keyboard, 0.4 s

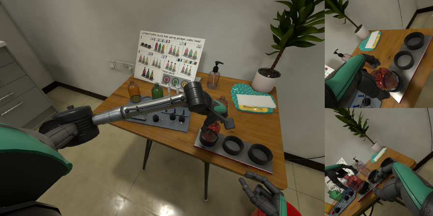R 236 486 158, -51 14 85, 86 0 51, 15, tips 15 32 124, 23 61 125, 6 62 125, -10 40 66, -22 39 60. L 167 444 341, 0 100 3, -82 2 -57, 79, tips 15 1 125, 24 -93 126, 6 -94 125, -10 -41 64, -21 -39 57. Base. Head 27 39. Camera 1303, -4 71 71, 100 5 0

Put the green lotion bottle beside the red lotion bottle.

L> a29 r31 w33 x1 ring 0 0 1
